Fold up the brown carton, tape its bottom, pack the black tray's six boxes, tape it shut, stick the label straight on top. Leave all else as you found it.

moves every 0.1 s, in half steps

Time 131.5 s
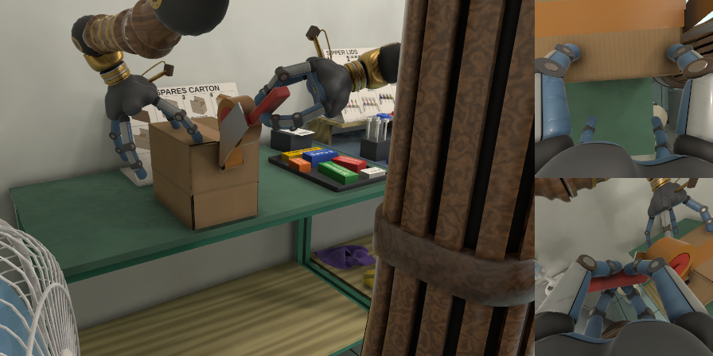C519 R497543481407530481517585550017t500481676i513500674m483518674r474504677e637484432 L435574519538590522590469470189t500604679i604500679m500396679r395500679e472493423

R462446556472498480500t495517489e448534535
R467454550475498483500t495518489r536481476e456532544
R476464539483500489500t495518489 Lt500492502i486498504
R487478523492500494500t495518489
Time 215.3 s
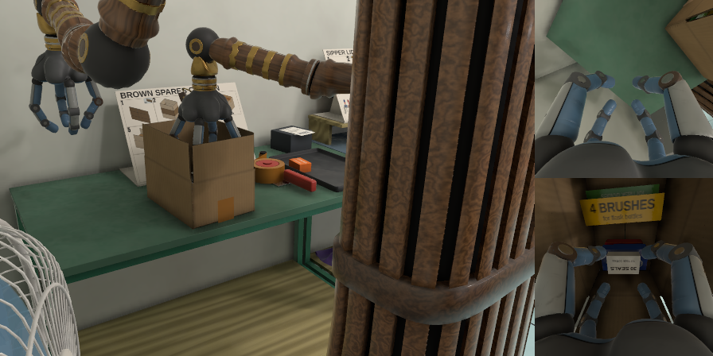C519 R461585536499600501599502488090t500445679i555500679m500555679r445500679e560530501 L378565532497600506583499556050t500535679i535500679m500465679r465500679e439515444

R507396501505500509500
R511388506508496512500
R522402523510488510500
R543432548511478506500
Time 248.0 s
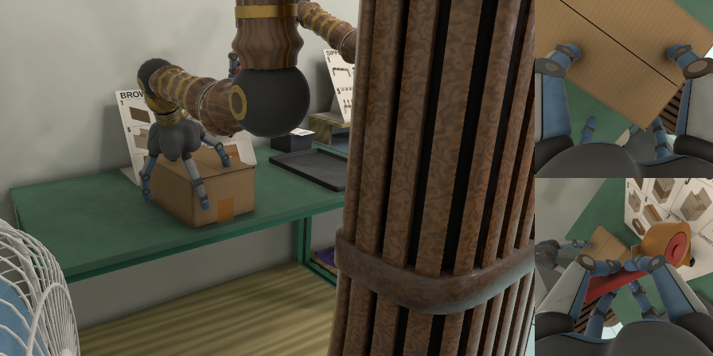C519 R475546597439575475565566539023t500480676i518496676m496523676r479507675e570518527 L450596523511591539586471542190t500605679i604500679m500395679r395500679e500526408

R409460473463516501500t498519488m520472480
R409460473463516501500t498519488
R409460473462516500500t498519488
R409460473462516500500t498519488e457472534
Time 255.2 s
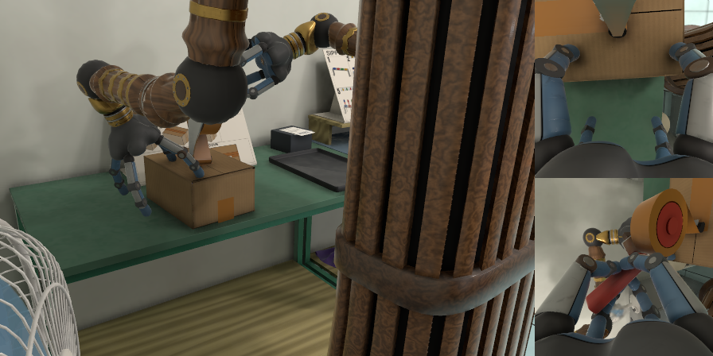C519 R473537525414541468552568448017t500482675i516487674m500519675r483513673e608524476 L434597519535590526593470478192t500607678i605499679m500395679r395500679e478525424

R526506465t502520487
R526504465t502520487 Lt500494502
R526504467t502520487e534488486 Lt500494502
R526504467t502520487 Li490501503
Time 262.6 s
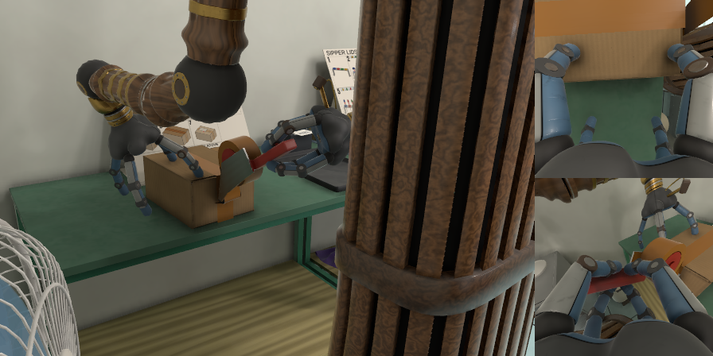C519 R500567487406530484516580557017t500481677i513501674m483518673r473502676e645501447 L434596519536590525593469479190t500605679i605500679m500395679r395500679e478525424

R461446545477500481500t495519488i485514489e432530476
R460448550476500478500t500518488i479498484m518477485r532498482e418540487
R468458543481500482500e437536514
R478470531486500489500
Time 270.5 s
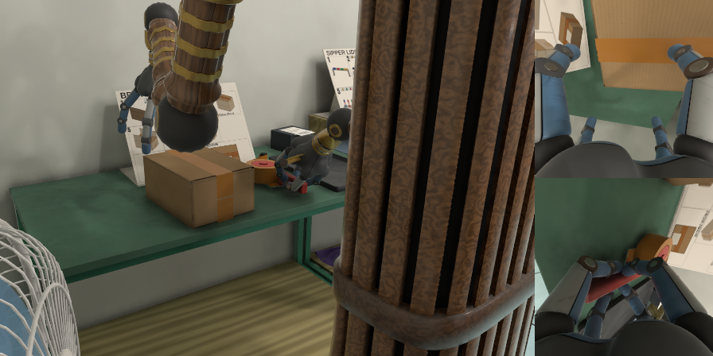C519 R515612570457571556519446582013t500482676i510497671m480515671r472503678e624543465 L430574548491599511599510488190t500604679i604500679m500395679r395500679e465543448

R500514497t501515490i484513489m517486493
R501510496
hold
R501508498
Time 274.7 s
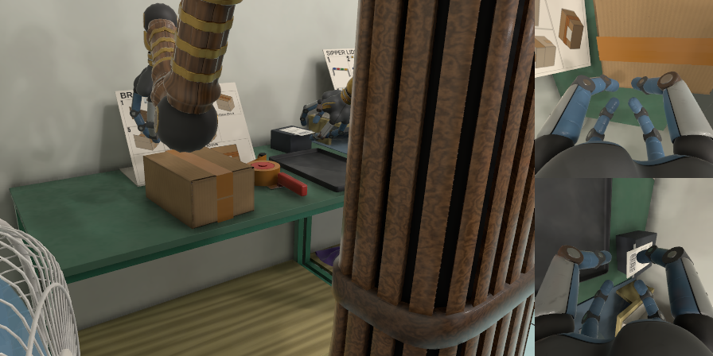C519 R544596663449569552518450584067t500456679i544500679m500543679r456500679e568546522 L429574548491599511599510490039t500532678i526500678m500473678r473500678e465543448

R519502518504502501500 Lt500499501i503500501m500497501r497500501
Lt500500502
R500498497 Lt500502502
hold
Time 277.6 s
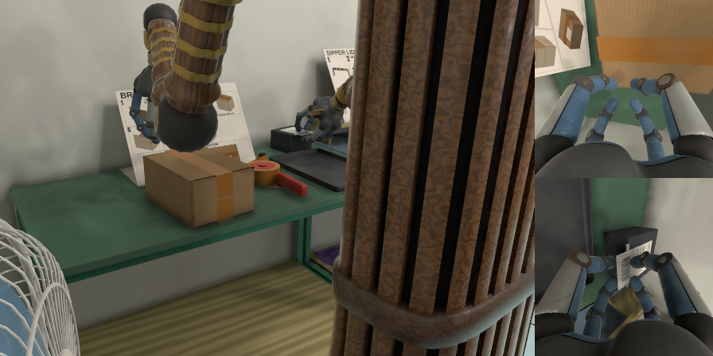C519 R536603675449568553519448583040t500470679i529500679m500529679r471500679e563540534 L429574548491599511599510490039t500529679i529500679m500470679r471500679e465543448

Rt500504500i495500500m500494500r506500500
Rt500504500i495500500m500494500r506500500
Rt500504501i495500500m500494500r506500500
Rt500504501i495500500m500499500r506500500
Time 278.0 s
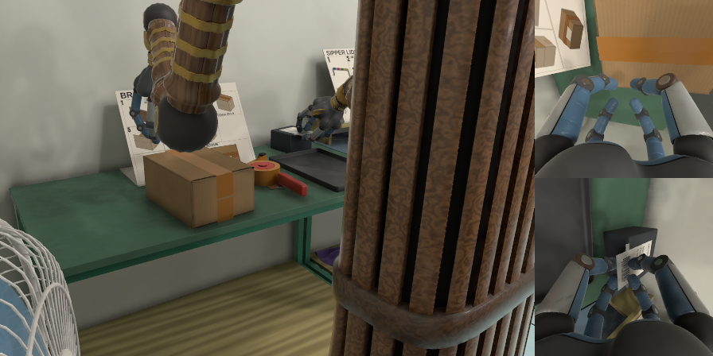C519 R536603675449567554519448583029t500475679i523500679m500523680r478500680e563540534 L429574548491599511599510490039t500529679i529500679m500470679r471500679e465543448

Rt500505500i494500500r506500499
Rt500506500i494500500r507500500
Rt500507499i499500499r506500499
Rt500501500i500499499r506500500
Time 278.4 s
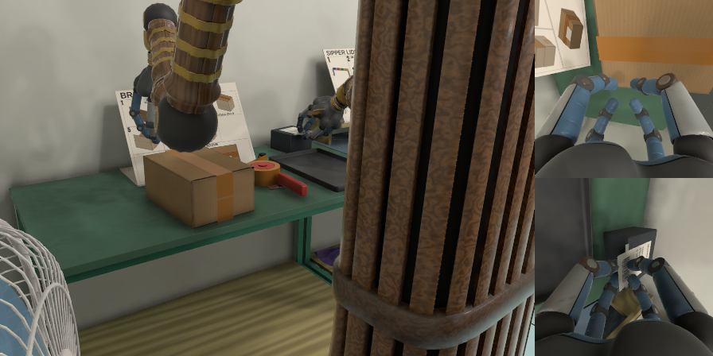C519 R536603675449567554519448583022t500481679i521501680m500523679r485500679e563540534 L429574548491599511599510490039t500529679i529500679m500470679r471500679e465543448

R501500498t500499499r506500499
Rr505500500
Rr506500500
Rt500504499i494499498m499495498r504500498
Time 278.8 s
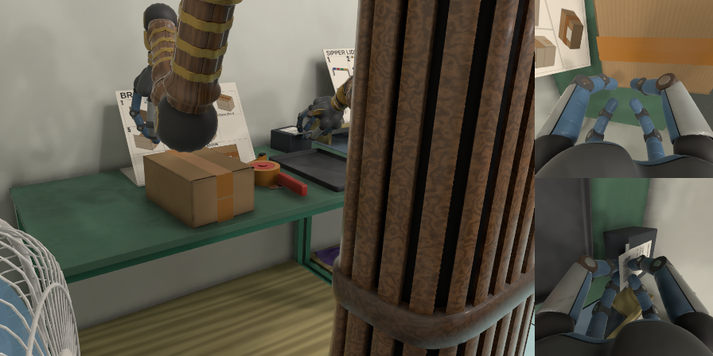C519 R536603675449567554519448583024t500479679i523501680m501523679r490500680e563540534 L429574548491599511599510490039t500529679i529500679m500470679r471500679e464543448

Rt500506498i491499496m499491496r507500495
hold
Rt500504498i491499495m499491496r505500496
Rt500503498i491499495m499491495r506500496
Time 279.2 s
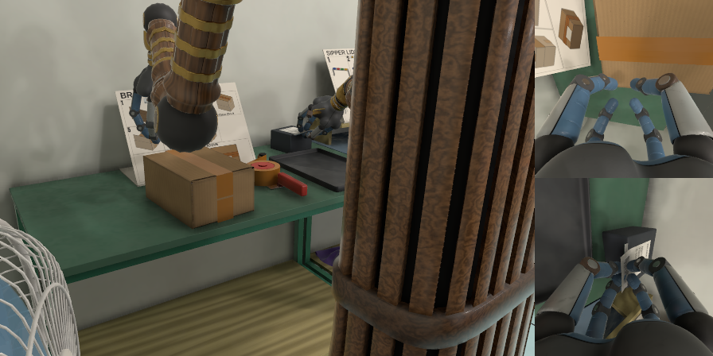C519 R536602675449567554519448583016t500484677i520502678m501520678r492500677e563540534 L429574548491599511599510490039t500529679i529500679m500470679r471500679e465543448

R501502496500500500500t500503498i490498495m499491495r507500496
Rt500504498i490498495m498490495r508500495
Rt500504498i489498495m498490495r509500495
R502502494t500505498i488498494m498489495r510500494
Rt500505497m498489494r511500493
Ri489497494
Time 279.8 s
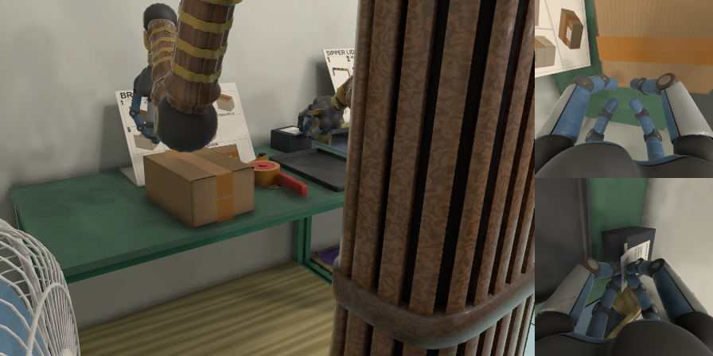C519 R536602675449566554519448583011t500486676i516503677m503517677r492500677e563540534 L429574548491599511599510490039t500529679i529500679m500470679r471500679e465543448

hold
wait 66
R503500493
R506498489
R510494485r511500493 L499498494500502500500
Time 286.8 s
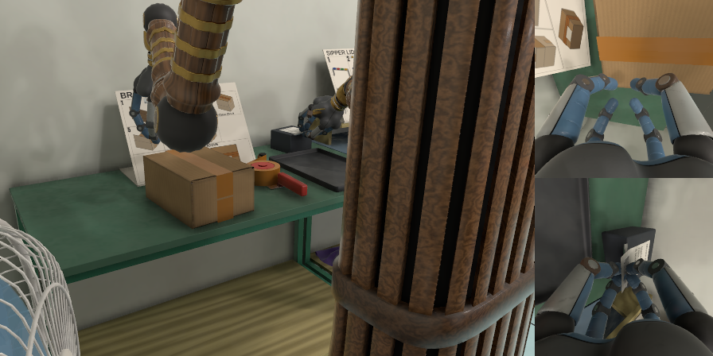C519 R536602675448567554519448583010t500486676i515504676m503516676r492500677e563540534 L429574548491599511599510490039t500529679i529500679m500470679r471500679e465543448

R515488481501500498500
R523476472
R529466467m498493496
R530456465i494499496
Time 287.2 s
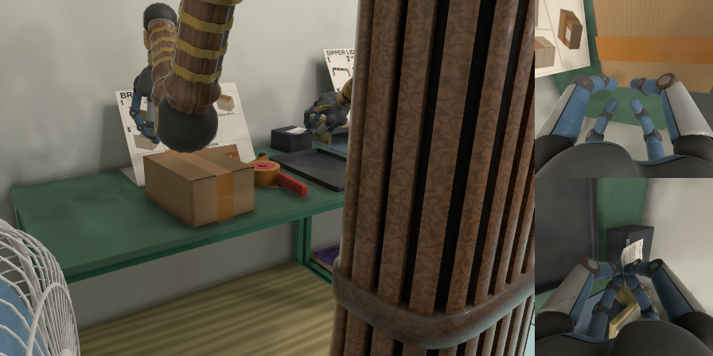C519 R542597669449567555519447583007t500487676i512501675m502513675r493500677e566543528 L429574548491599511599510489039t500529679i529500679m500470679r471500679e465543448

R530446463
R530432460
R524420458
R506412454502500501500 L500498497
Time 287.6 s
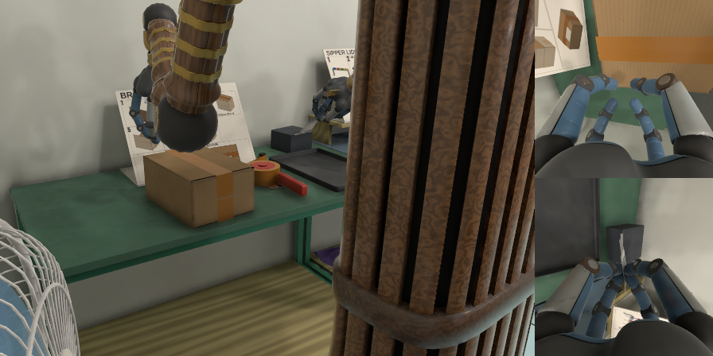C519 R547584662450567555519447583007t500487676i512501675m502513675r493500677e570547520 L429574548491599511599510489039t500529679i529500679m500470679r471500679e464543448

R486412450m498494497
R465430438502500501500
R448452424500500503500
R434476410502500504500
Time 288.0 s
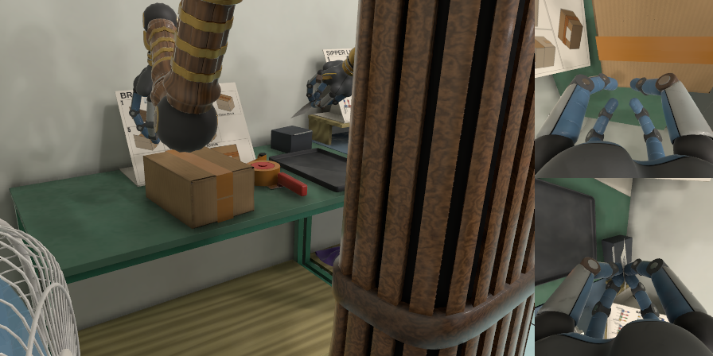C519 R539568646450566556521446582007t500487676i512501675m502513675r493500677e575550508 L429574548491599511599510489039t500529679i529500679m500470679r471500679e464543448

R428492401503502503500
R426496397503502503500
R426498397503500505500
R426500397
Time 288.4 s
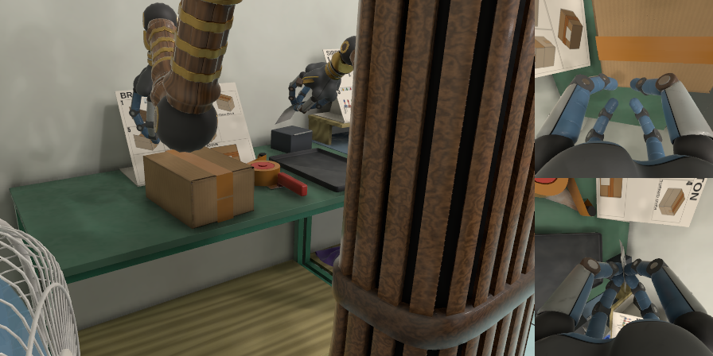C519 R524568627450564558523445580007t500486676i512501675m502513675r493500677e591553490 L429574548491599511599510489039t500529679i529500679m500470679r471500679e464543448

R425500398503500503500e562494455
R425500398503500503500
R428500398502500504500
R430500399502500504500
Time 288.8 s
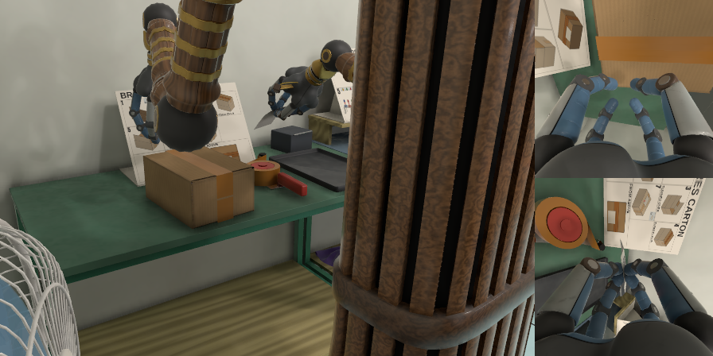C519 R506568602449562560525444579007t500486676i512501675m502513675r493500677e603551481 L429574548491599511599510489039t500529679i529500679m500470679r471500679e464543448

R428500398503500503500
R426498397503502503500
R428498398
R427496400502500501500
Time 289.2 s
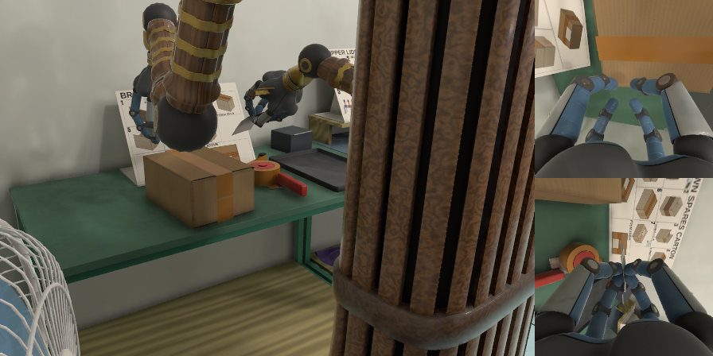C519 R490568579449560562527443577007t500486676i512501675m502513675r493500677e607550476 L429574548491599511599510489039t500529679i529500679m500470679r471500679e464543448

R427496400502500501500
R430496399502502504500e488504508
R431496401e483504512
R433494408502500501500e473506511
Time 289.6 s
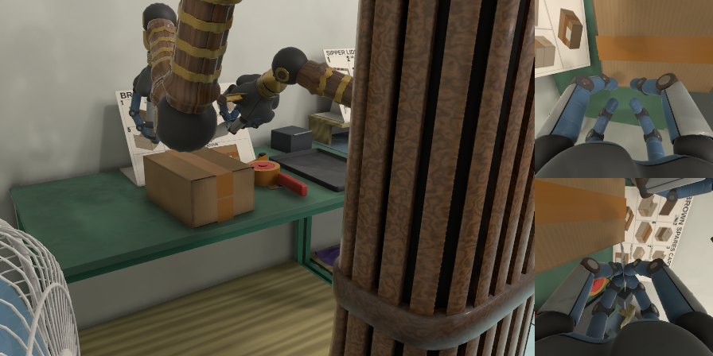C519 R474567558449558563529442576007t500486676i512501675m502513675r493500677e605550477 L429574548491599511599510489039t500529679i529500679m500470679r471500679e464543448

R442494419502500501500
R459498439502500501500
R475496461
R489498481
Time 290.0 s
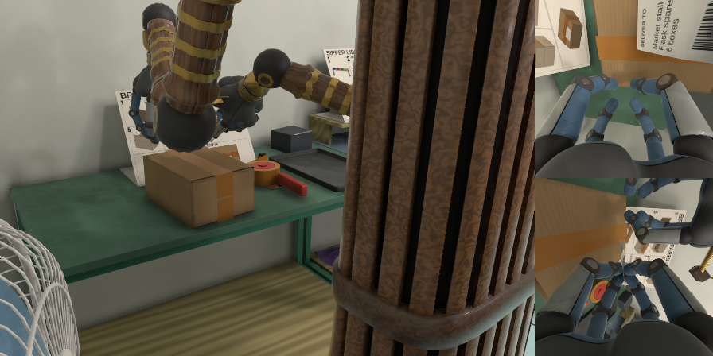C519 R465566546449557564530441575007t500486676i512501675m502513675r493500677e600551478 L429574548491599511599510489039t500529679i529500679m500470679r471500679e464543448

hold
hold
hold
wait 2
R502500501 L502498501
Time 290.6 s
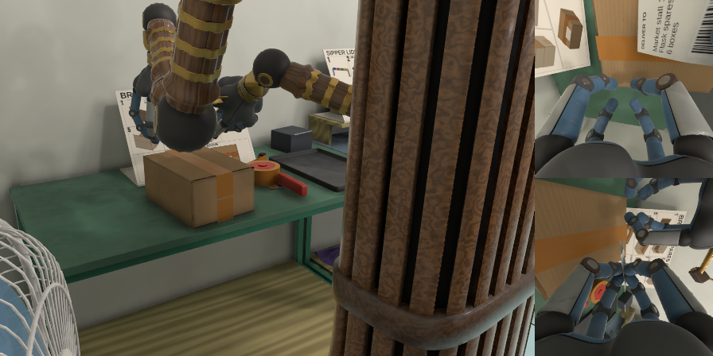C519 R465566546449557564530442576007t500486676i512501675m502513675r493500677e600551478 L429574548491599511599510489039t500529679i529500679m500470679r471500679e464543448

hold
hold
hold
hold
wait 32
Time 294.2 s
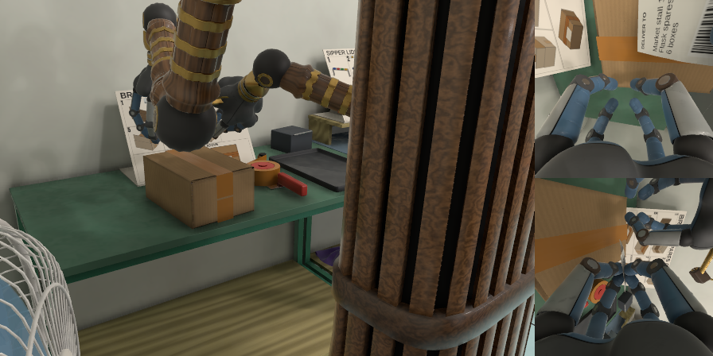C519 R465567546449557564530442576007t500486676i512501675m502513675r493500677e600551478 L429574548491599511599510489039t500529679i529500679m500470679r471500679e464543448

R503506500503500503500 L510500503498500499500
R503516503508500506500 L521500512
R502528507512500510500 L537500525497500497500
R502536510516498513500 L549502535495500496500
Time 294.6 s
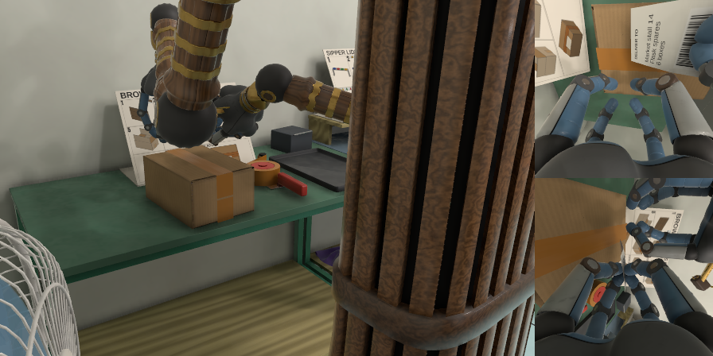C519 R465571548446550568533438571007t500486676i512501674m502513675r493500677e603551477 L435574552493599509599508489039t500529679i529500679m500470679r471500679e464542451

R503538505514498511500 L554502538497500495500
R506536499510498510500 L555502537497500495500
R506530492507498508500 L554502536497500497500
R509526489 L550504533497500497500
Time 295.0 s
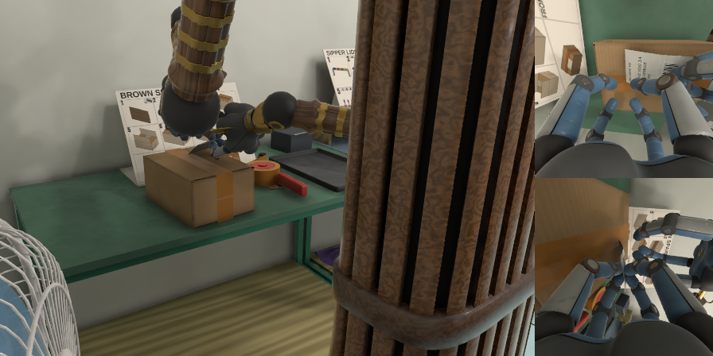C519 R466578548442542570536436568007t500486676i512501674m502513675r493500677e608550475 L447575561495600505599505489039t500529679i529500679m500470679r471500679e465539459

R510522488 L542510521498500496500
R510520488 L532516508500500497500
R506514489 L522524495
R503508493 L512528489
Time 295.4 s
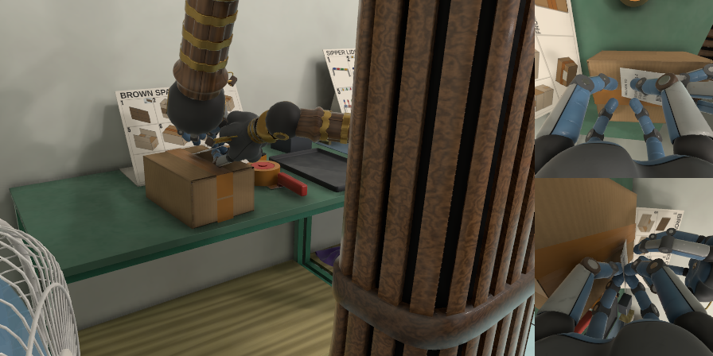C519 R468582546442542570536436568007t500486676i512501674m502513675r493500677e610549474 L453580562497600504599504489039t500529679i529500679m500470679r471500679e467538461

L506526489
L503524493
R501500498 L504524495
L503522497
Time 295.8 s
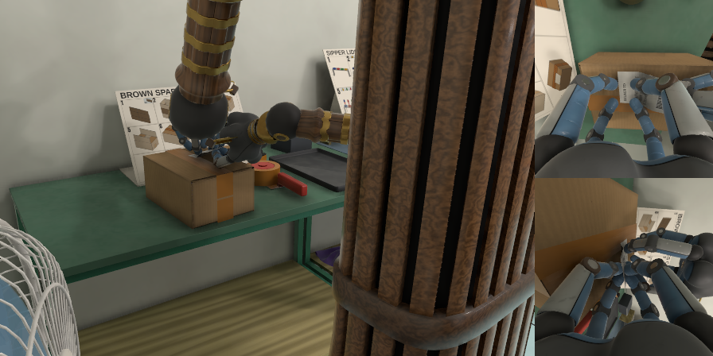C519 R468583546442542570536436568007t500486676i512501674m502513675r493500677e610549473 L454586561497600504599503489039t500529679i529500679m500470679r471500679e469540458

L503516497
L501510498
Lt500501501
hold
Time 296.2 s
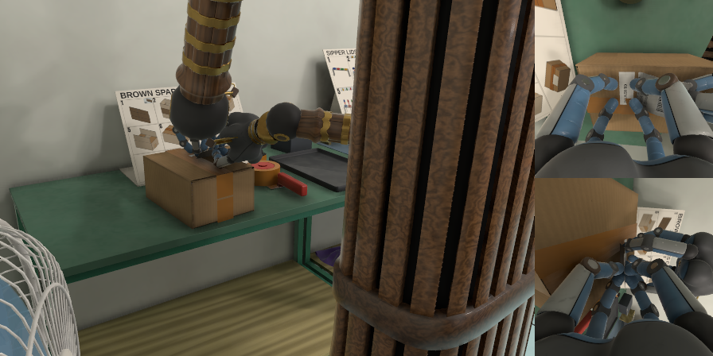C519 R468583546442542570536436568007t500486676i512501675m501513675r492500677e610549473 L454587561497600504599503489039t500529678i529500679m500470679r471500678e469540458

Lt500502501
Lr499501501
hold
Lt500502502r498501501
hold
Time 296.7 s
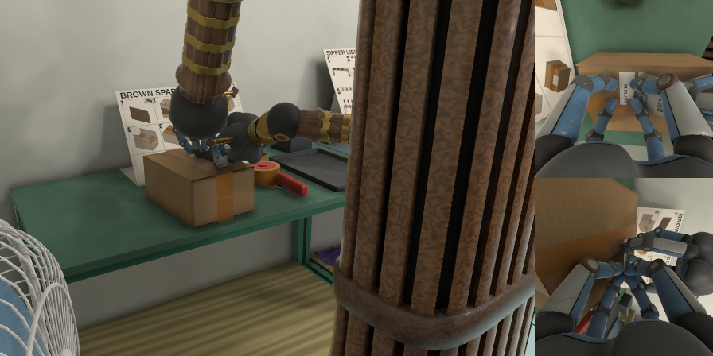C519 R468583546442542570536436568007t500486676i512501675m501513675r492500677e610549473 L454587561497600504599503489039t500529678i529500679m500470679r471500678e469540458

Lt500503502
hold
hold
hold
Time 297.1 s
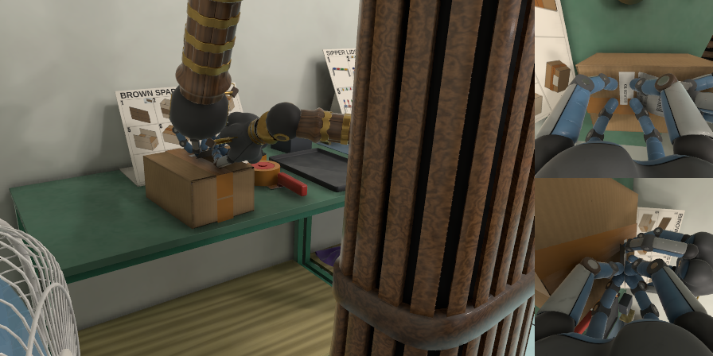C519 R468583546442542570536436568007t500486676i512501675m501513675r492500677e610549473 L454587561498600504599503489038t500529679i529500679m500470679r471500679e469540458

Lt500504502r497500501
hold
hold
Lt500505502
hold
hold
Lt500505502r497500502
hold
Lt500506502
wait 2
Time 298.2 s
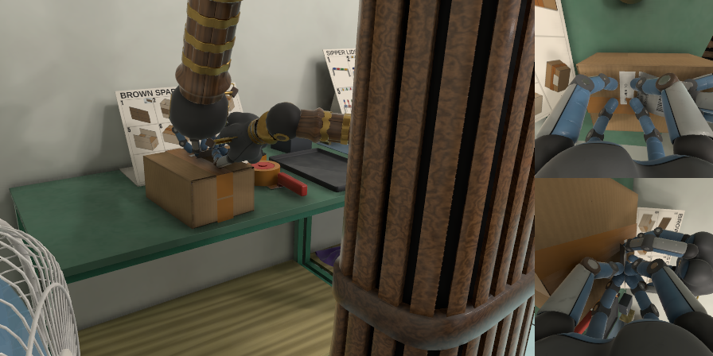C519 R468583546442542570536436568007t500486676i512502675m501513675r492500677e610549473 L454587561498600504599503489040t500530679i529500679m500470679r471501679e469540458

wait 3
Lr496499501
Lt500504502
Lr496498501
hold
hold
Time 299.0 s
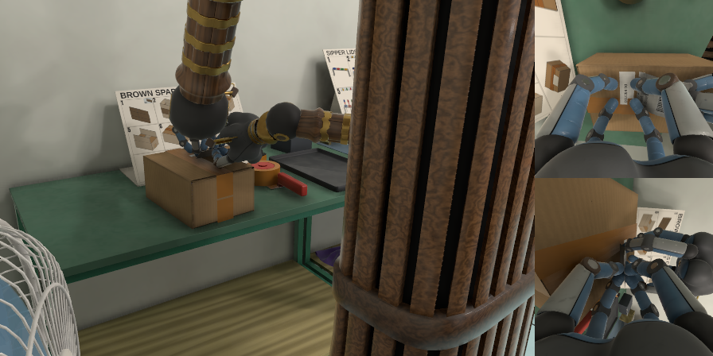C519 R468583546442542570536436568007t500486676i513501675m501513675r492500677e610549473 L454587561498600504599503489040t500530679i529500679m500470679r470500679e469540458

Lr497499502
hold
hold
hold
Lr497498502
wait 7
Lt500504503
hold
hold
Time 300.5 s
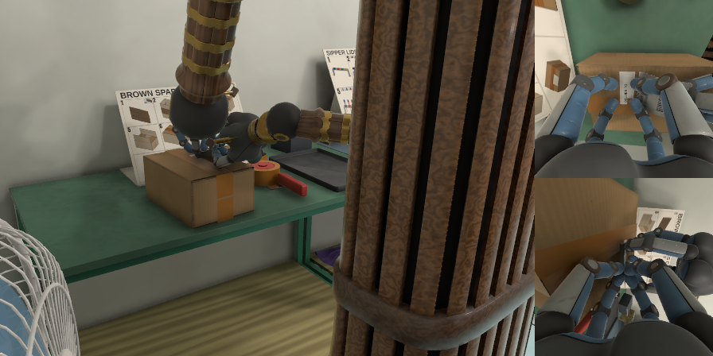C519 R468583546442542570536436568007t500486676i513501675m501513675r492500677e610549474 L454587561498600504599503489040t500530679i529500679m500470679r470500679e469540458

hold
Lt500505502
hold
Lt500505501
Lr497499501
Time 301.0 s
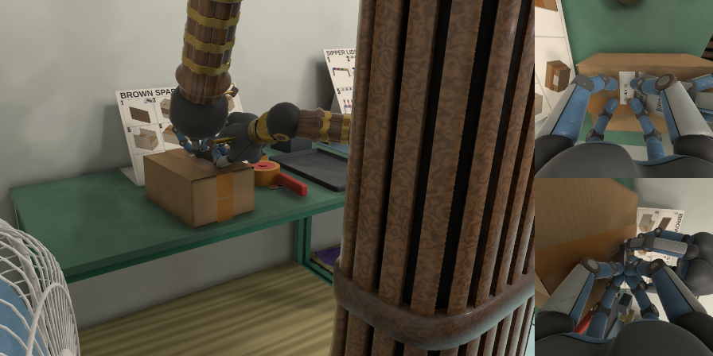C519 R468583546442542570536436568007t500486676i513501675m501513675r493500677e610549474 L454587561498600504599503489039t500529679i529500679m500470679r470500679e469540458

hold
hold
Lr497498501
hold
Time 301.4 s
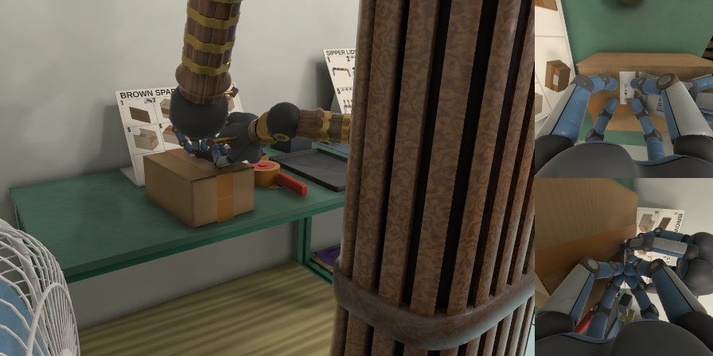C519 R468583546442542570536436568007t500486676i513501675m501513675r493500677e610549474 L454587561498600504599503489040t500530679i529500679m500470679r470500679e469540458

hold
hold
hold
hold
hold
Lt500504502
hold
hold
hold
Lr498499501
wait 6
L500504497
L497500500
L495496506t500504502
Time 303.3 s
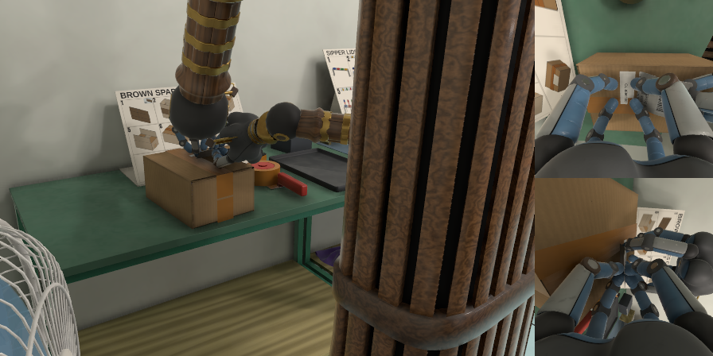C519 R468583546442542570536436568007t500486676i513501675m501513675r493500677e610549473 L454587561498600504599503489041t500531679i529500679m500470679r469499679e469540458

L492494509r499499501
L492498509t500501501r501501500
L494504508t500498499r502501499
L496508505t500497499
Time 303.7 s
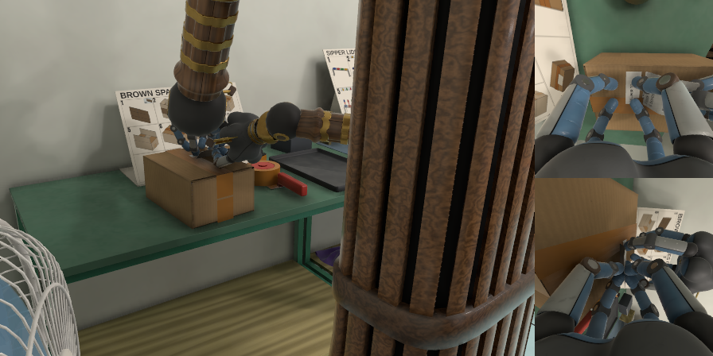C519 R468583546442542570536436568007t500486676i513501675m501513675r492500677e610549473 L452586564497600504599503489043t500533680i529500679m500470679r469500680e468539460

L497510500t500497498
Lt500497499
L497508497
hold
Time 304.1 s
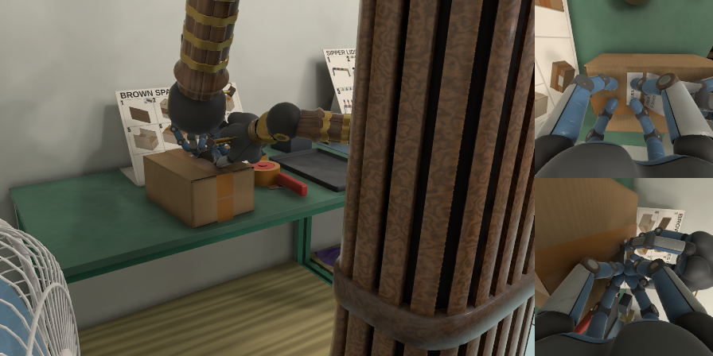C519 R468583546442542570536436568007t500486676i513501675m501513675r493500677e610549474 L452587564498600504599503489040t500530679i529500679m500470679r470500678e467538460

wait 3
Lr500500501
hold
hold
Lt500500501r499499501
hold
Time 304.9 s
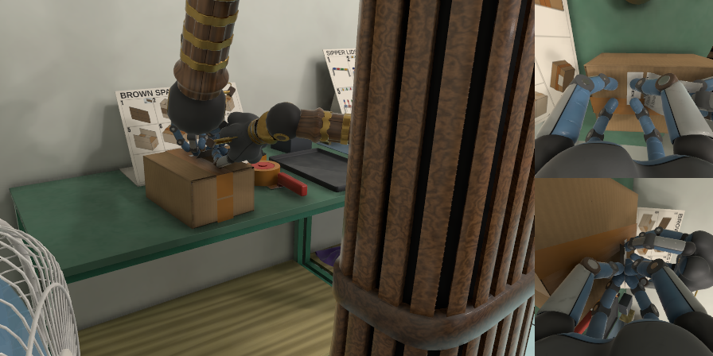C519 R468583546442542570536436568007t500486676i513501675m501513675r492500677e610549474 L452587564498600504599503489039t500529678i529500679m500470679r471501679e467538461

hold
Lt500501501
hold
Rt500502499i497499498m499497498r506500495 Lt500502501
Rt500496501i504499501m499504501r495500499
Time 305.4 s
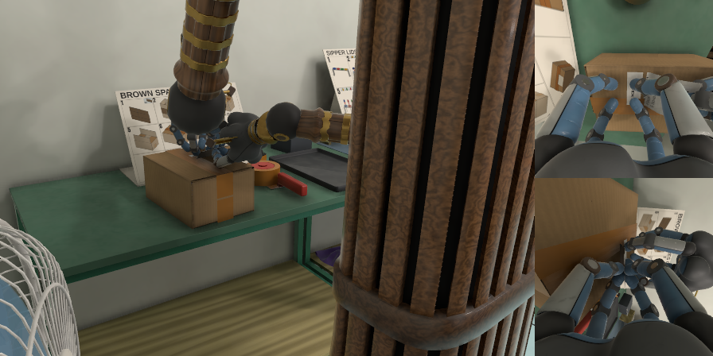C519 R468583546442542570536436568008t500486676i513501675m501513675r492500677e610549474 L452587564498600504599503489038t500529679i529500679m500470679r471501679e467538461

Rt500491503i510499504m499509504r486500502 Lr498498501
Rt500491503i511499505m499510505r484501503
Rr483502504 Lt500502501
Ri504499501m500504501r485503503
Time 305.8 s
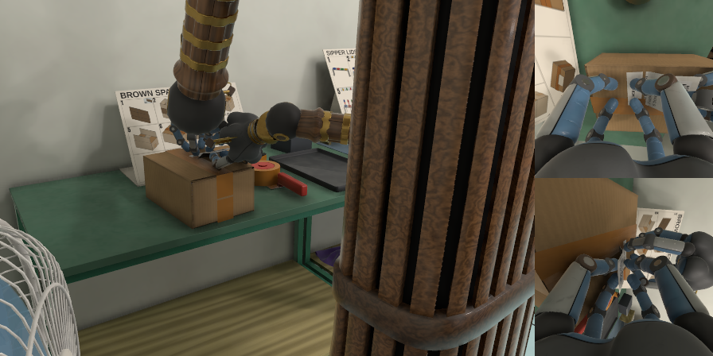C519 R468583546442542570536436568026t500477679i523500679m500523679r479498678e610549474 L452587564498600504599503489039t500529679i529500679m500470679r471500679e467538461

Rt500499500r488503503 Lt500503501
Lr498498501
Rr493503503
R504500498
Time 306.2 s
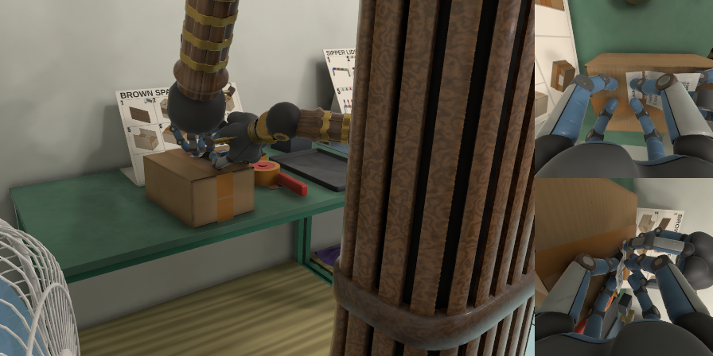C519 R468583546442542570536436568028t500476679i524500679m500524679r475499678e610549474 L452587564498600504599503489039t500529679i529500679m500470679r471501679e467538461

R510498490 Lt500503501
R518496481
R524496473r497503501 Lt500503501
R525492466r500500501 Lr497497501
